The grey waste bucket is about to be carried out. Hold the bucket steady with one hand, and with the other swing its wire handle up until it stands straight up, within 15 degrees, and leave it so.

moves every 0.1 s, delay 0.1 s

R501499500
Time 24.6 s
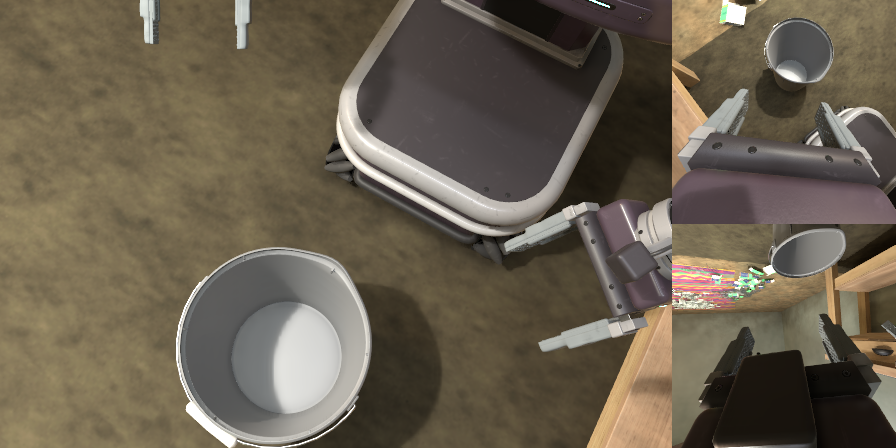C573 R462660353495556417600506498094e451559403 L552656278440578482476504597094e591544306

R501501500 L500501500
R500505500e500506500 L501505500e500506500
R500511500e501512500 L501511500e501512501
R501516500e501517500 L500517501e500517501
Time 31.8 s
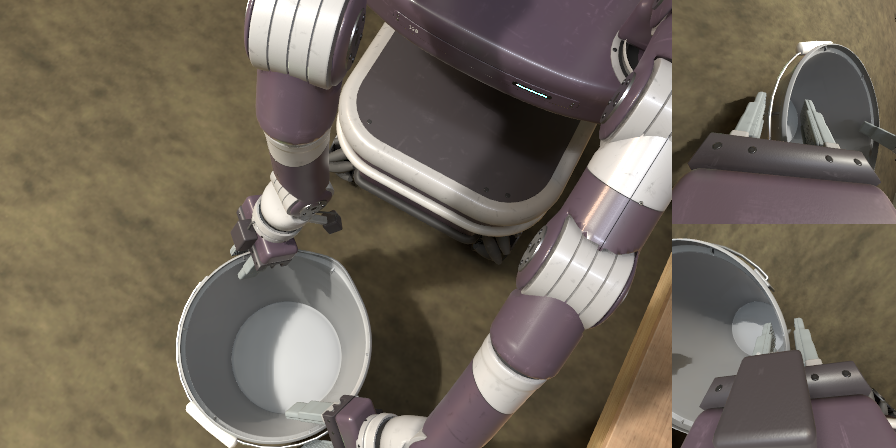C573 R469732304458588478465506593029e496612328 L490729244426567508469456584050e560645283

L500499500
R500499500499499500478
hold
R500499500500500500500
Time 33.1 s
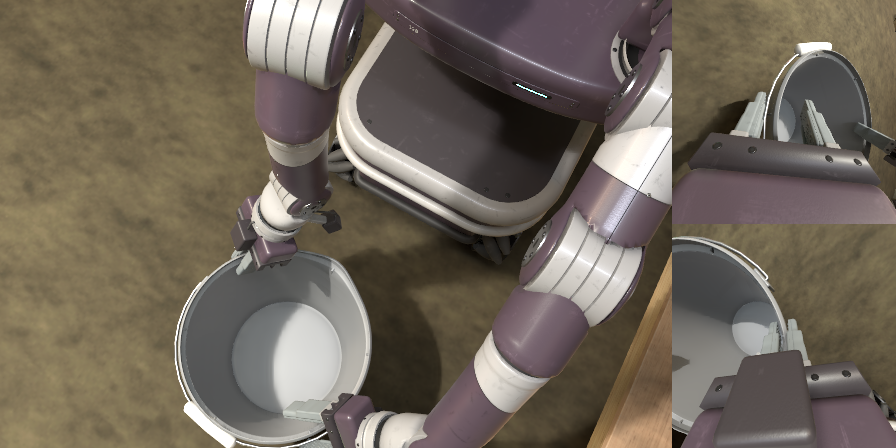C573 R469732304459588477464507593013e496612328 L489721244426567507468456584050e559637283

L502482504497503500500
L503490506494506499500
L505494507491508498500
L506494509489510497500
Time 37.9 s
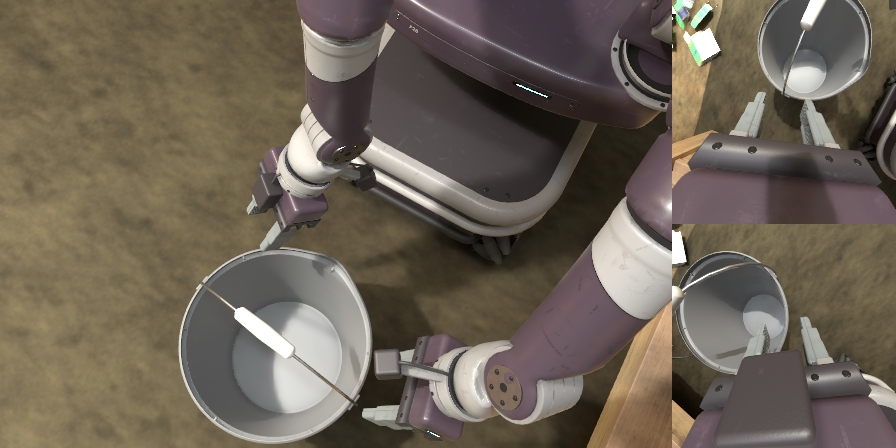C573 R479704310459588478464507593046e506585339 L516686255451587497531521593050e569587298

hold
hold
hold
hold
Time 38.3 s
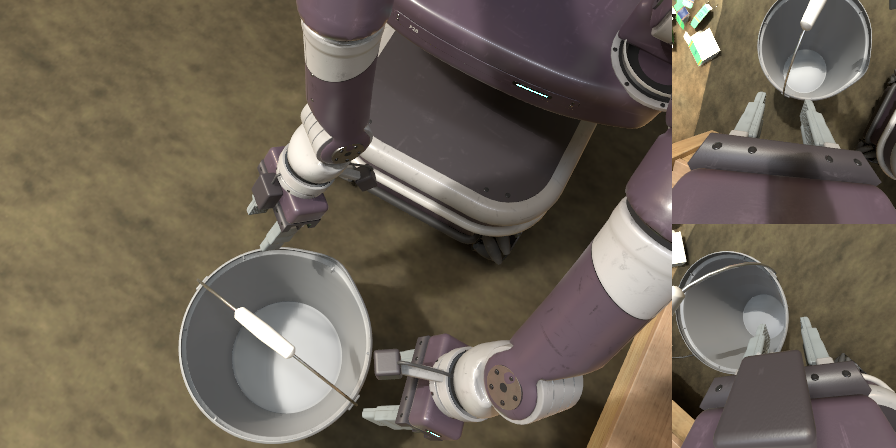C573 R479704310459588478464507593046e506585339 L516686255451587497531521593050e569587298

done
